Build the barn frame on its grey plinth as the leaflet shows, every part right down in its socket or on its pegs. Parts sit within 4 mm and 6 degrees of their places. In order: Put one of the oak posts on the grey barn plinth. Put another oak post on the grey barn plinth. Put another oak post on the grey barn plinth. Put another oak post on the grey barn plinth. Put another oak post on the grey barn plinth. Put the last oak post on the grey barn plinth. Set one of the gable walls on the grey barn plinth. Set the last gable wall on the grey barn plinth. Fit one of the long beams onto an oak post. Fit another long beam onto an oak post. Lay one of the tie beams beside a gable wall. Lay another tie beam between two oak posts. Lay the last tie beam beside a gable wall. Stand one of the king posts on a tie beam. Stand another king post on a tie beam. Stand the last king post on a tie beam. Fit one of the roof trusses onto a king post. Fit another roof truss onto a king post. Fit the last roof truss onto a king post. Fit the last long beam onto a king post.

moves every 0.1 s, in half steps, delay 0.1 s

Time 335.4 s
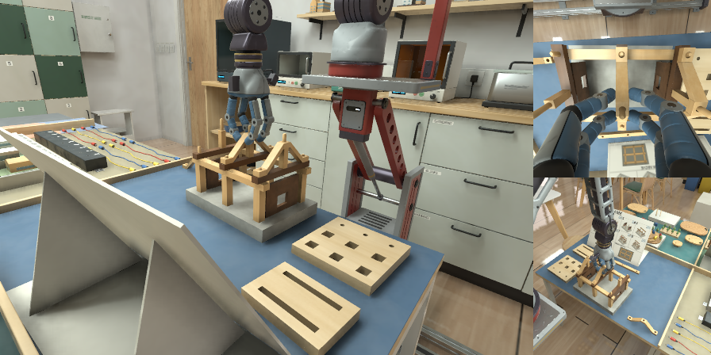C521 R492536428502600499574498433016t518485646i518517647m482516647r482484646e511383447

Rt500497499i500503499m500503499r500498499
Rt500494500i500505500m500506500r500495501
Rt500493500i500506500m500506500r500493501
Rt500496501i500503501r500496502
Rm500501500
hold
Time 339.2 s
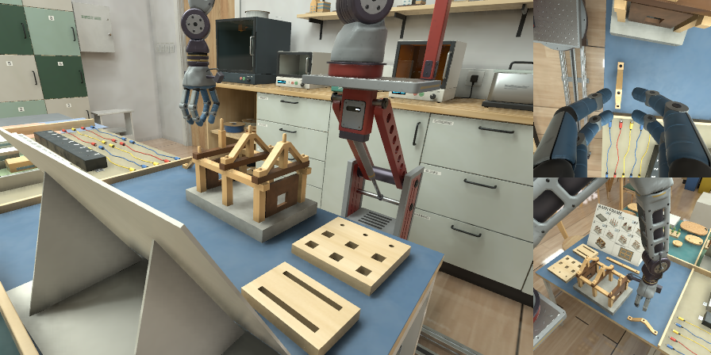C521 R453539483500600500442500418027t518478647i518522647m482522646r482478647e486388488

R485586520500508500500
R492590506
R499574498
R500548500
R500522500
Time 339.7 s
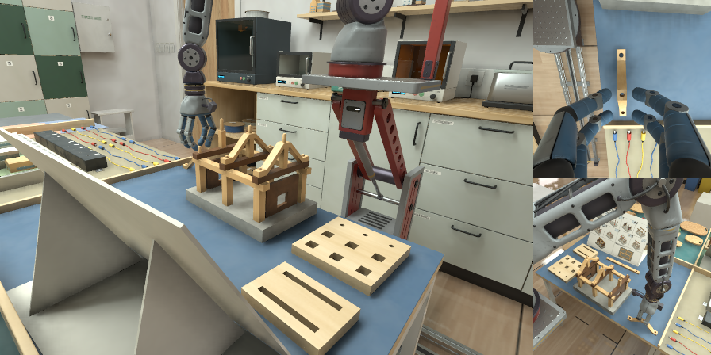C521 R449559488501600500436500423027t518478647i518522647m482522646r482478647e475406491

hold
hold
hold
R500502500
R501506502
R503510500
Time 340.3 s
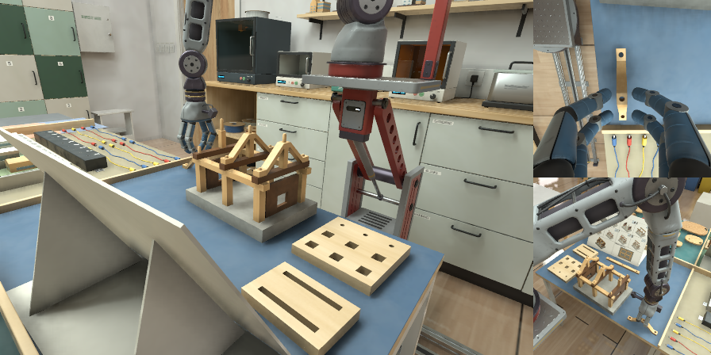C521 R449562488500600500436500423027t518478647i518522647m482522646r482478647e473408491

R502512499
R502512499
R500512500
R500512500
R500512500
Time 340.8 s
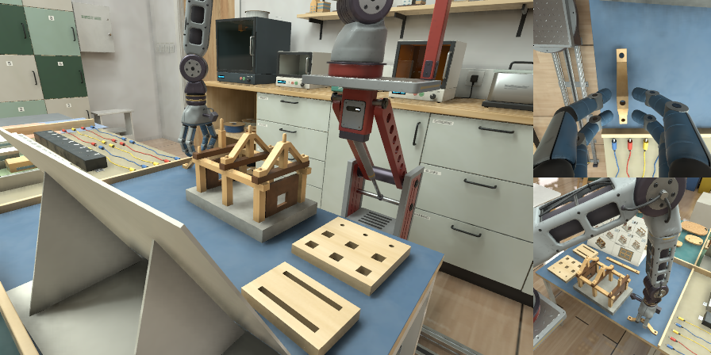C521 R449565488500600500436500423027t518478647i518522647m482522646r482478647e472411491

R500512500
R500512500
R499512498
R500512500
R500512500
